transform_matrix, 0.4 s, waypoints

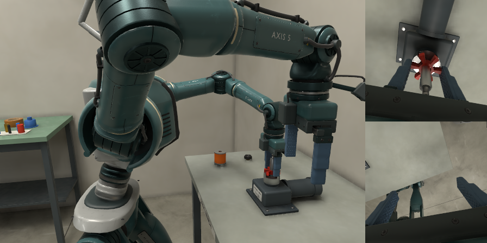R 409 -309 323, 0 0 -100, 0 -100 0, 110. L 484 88 125, 0 0 -100, 16 -99 0, 53. Base. Camera 203 -765 523, -3 97 -25, 100 2 -3
right matrix: 1.000 0.000 -0.001 0.409 0.000 -1.000 0.001 -0.309 -0.001 -0.001 -1.000 0.323; gripper: 0.110
left matrix: 0.988 0.157 0.003 0.484 0.157 -0.988 0.000 0.088 0.003 0.000 -1.000 0.125; gripper: 0.053
base: 0.000 0.000 0.000

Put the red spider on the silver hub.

right matrix: 1.000 0.000 0.000 0.409 0.000 -1.000 0.001 -0.309 0.000 -0.001 -1.000 0.323
left matrix: 0.987 0.160 -0.002 0.484 0.160 -0.987 -0.003 0.088 -0.002 0.003 -1.000 0.125; gripper: 0.084
